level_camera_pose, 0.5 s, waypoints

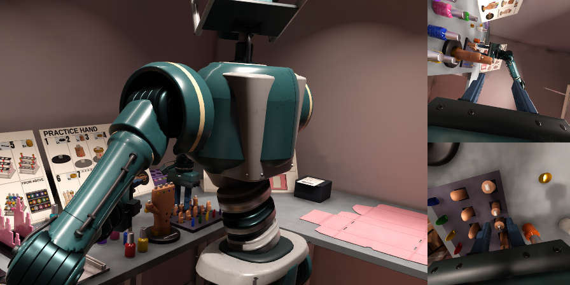R -75 487 1405, 0 100 0, -81 0 59, 32. L -172 344 1046, 26 0 97, 0 -100 0, 56. Base. Camera 527, 1 18 98, 100 -7 0
R481622601500600500419500559032 L457586511526500597500400500056 B500500500

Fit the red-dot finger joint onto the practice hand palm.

R481624601500600500419500559032
